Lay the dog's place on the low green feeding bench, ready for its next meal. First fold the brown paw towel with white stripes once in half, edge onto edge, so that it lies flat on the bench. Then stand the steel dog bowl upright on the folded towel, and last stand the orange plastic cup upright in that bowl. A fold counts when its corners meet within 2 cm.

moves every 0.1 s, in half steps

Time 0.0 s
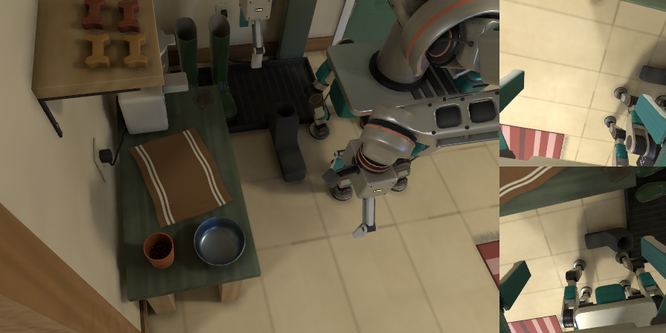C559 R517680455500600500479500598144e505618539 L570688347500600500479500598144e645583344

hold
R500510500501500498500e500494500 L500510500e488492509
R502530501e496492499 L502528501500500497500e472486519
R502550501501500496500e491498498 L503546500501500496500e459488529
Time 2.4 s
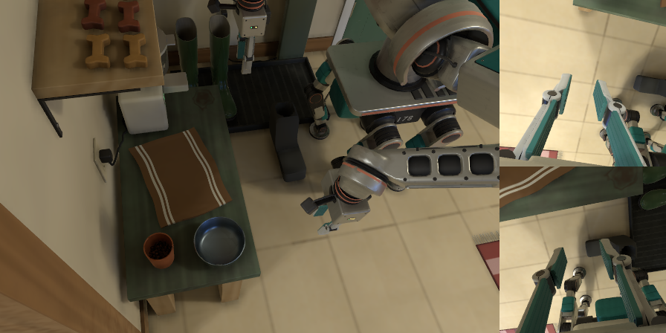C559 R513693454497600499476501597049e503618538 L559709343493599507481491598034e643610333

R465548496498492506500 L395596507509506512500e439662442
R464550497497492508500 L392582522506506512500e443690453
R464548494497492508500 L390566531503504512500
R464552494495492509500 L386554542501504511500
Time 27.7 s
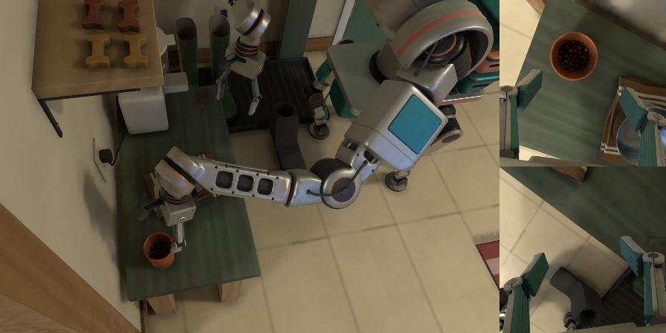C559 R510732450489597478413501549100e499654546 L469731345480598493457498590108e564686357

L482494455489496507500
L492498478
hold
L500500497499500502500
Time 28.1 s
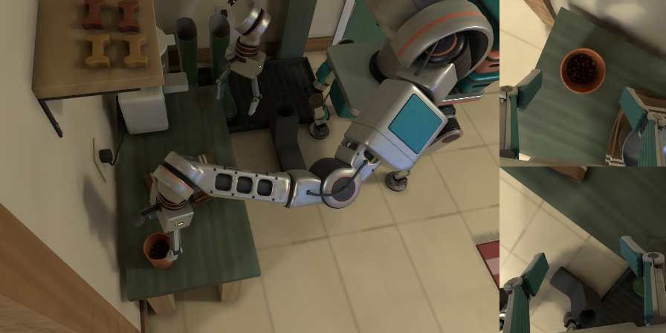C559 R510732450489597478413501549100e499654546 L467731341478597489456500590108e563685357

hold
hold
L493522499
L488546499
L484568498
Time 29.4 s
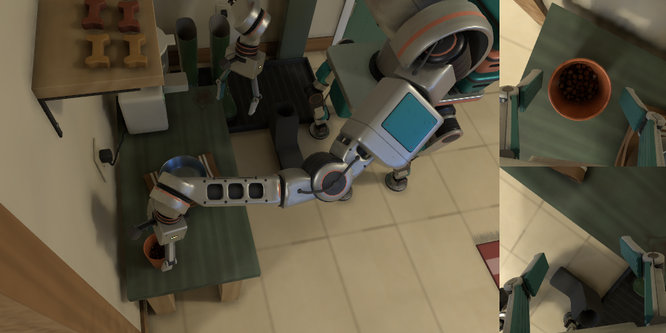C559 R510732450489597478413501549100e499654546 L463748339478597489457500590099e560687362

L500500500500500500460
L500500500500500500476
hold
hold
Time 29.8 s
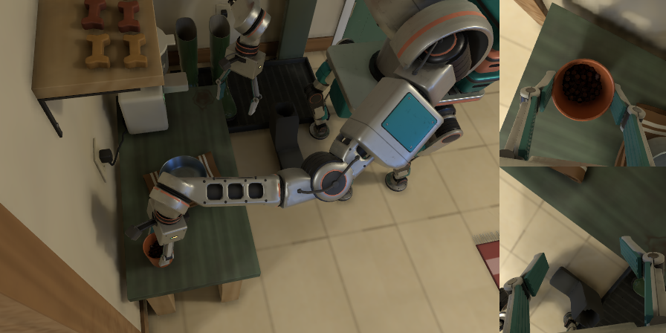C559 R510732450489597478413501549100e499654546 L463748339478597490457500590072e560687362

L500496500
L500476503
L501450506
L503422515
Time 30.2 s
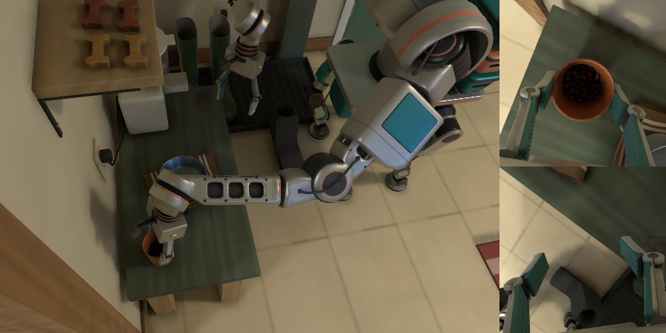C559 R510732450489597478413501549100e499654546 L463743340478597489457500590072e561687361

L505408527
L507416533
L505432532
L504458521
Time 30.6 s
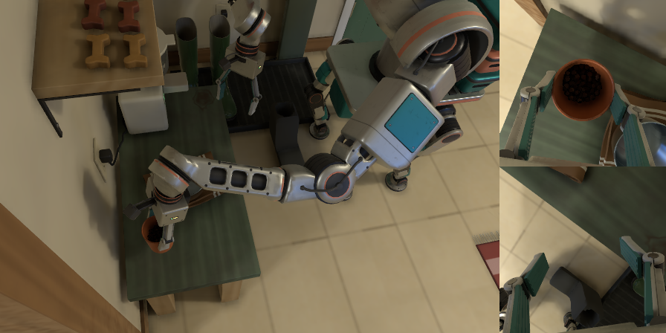C559 R510732450489597478413501549100e499654546 L464731345477597489457500590072e561685360

hold
hold
hold
hold
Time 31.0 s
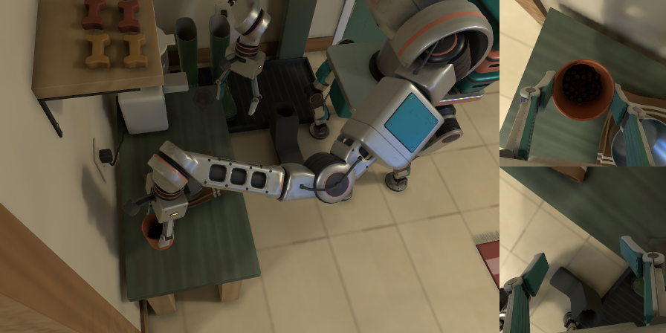C559 R510732450489597478413501549100e499654546 L464729345478597490457500590072e560685360

hold
L506492528500504500500
L511486557500508500500
L517482595500514500500
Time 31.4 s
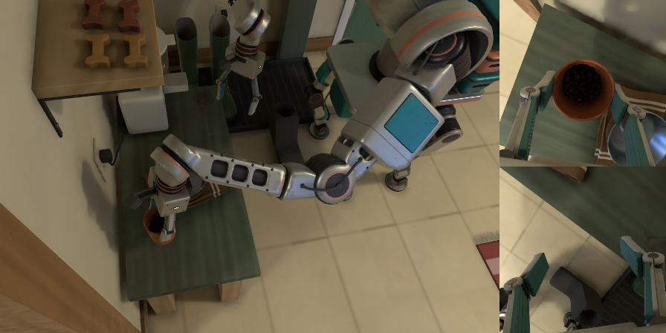C559 R510732450489597478413501549100e499654546 L465728351477597490459500591072e561686360

L523480617500518500500
L525486634501524498500
L527490641501526498500
L527498641501528498500
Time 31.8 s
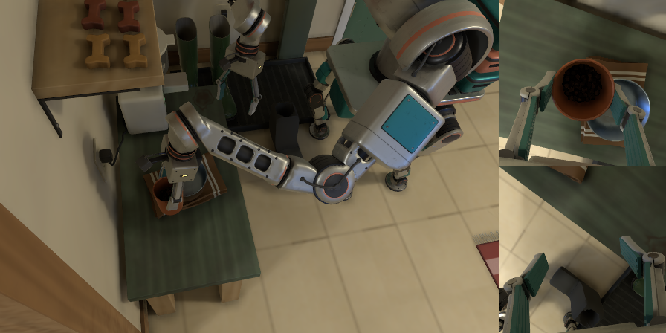C559 R510732450489597478413501549100e499654546 L469725372476597493471500596072e563691362

L527504638501528498500
L524520625501526498500
L520538607501522498500
L515560572501516498500
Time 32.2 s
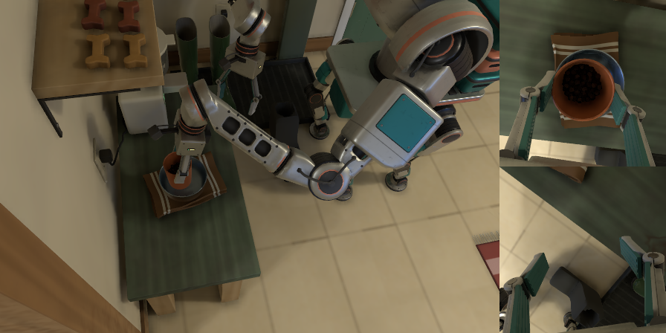C559 R510732450489597478413501549100e499654546 L473729391476597496484500599072e563695367

L508576539
L502576517
L501566506
L500548503
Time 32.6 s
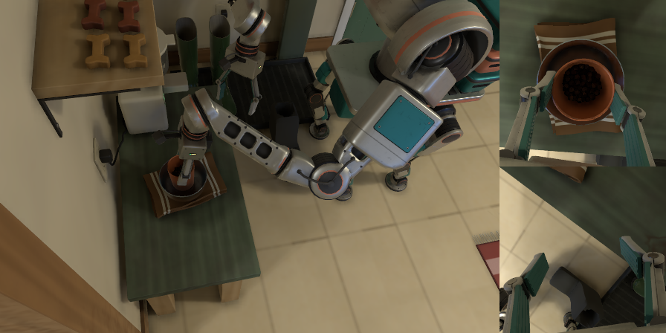C559 R510732450489597478413501549100e499654546 L473741395476597497487500599072e565701370

L502536501499500502525
L500522500
L500512500
L500504500
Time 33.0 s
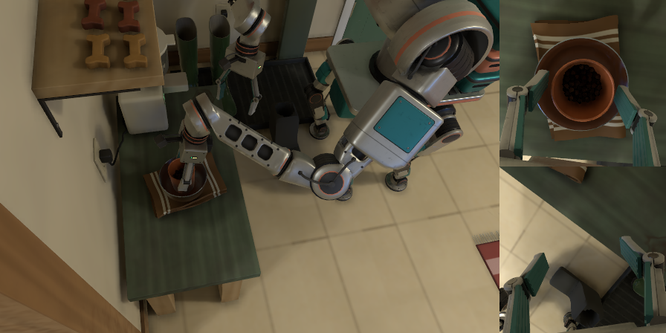C559 R510732450489597478413501549100e499654546 L473745395475597497487500599097e566702370

hold
hold
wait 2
L507476501
L514448501
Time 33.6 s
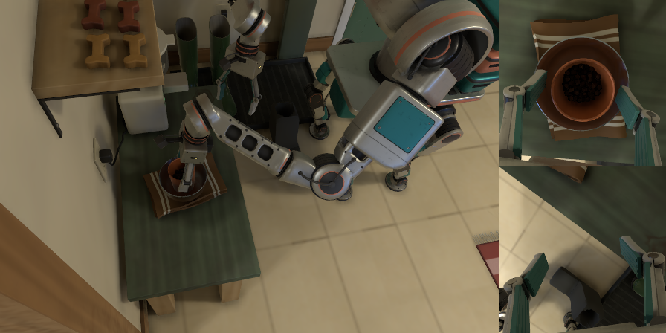C559 R510732450489597478413501549100e499654546 L473744395476597497487500599097e567703370

L528416504
L542400508
L564404512
L583412517
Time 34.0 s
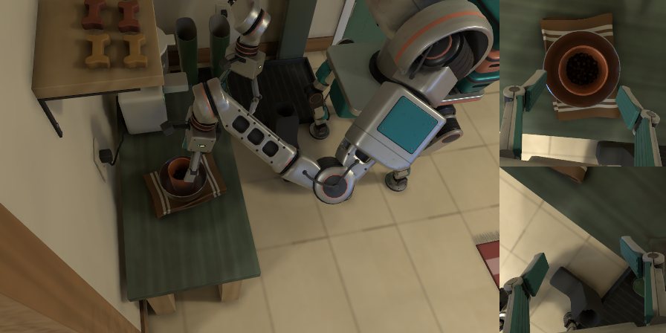C559 R510732450489597478413501549100e499654546 L479730396474597497487500599097e567699365

L599426519
L602436519
L590448517e524456443
L573462514
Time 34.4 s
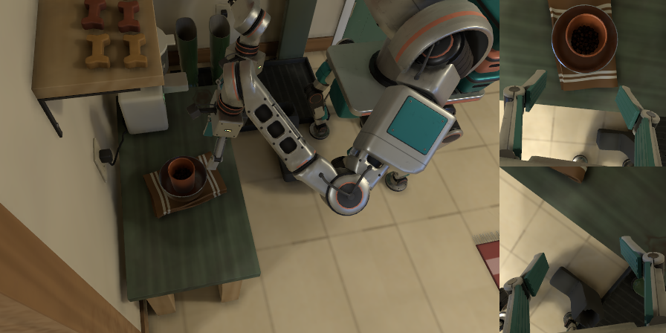C559 R510732450489597478413501549100e499654546 L495718399474596496487500599097e572692354

L545478510
hold
hold
hold
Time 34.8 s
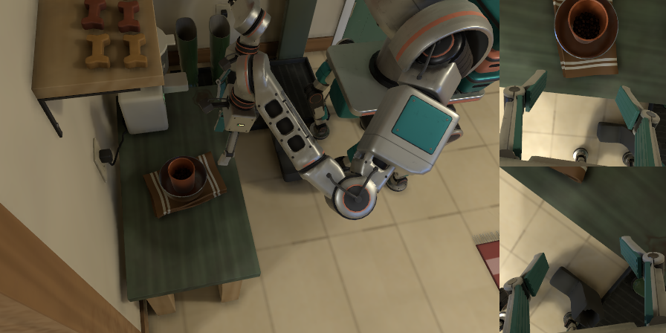C559 R510732450489597478413501549100e499654546 L501716400475597496487500599097e573689351

hold
hold
hold
hold
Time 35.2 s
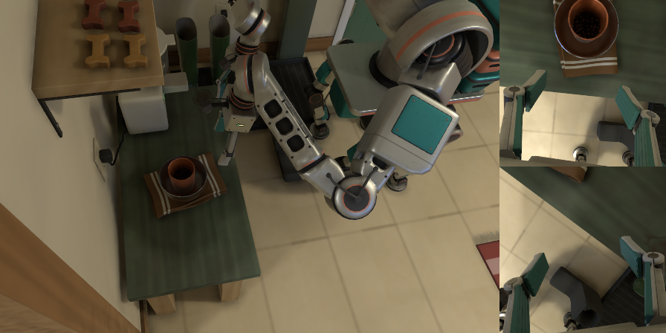C559 R510732450489597478413501549100e499654546 L501716400475597497487500599097e573689351

hold
hold
hold
hold
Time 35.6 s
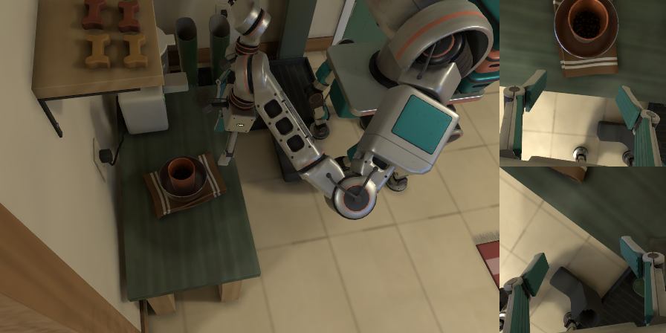C559 R510732450489597478413501549100e499654546 L501716400475597497487500599097e573689351

done
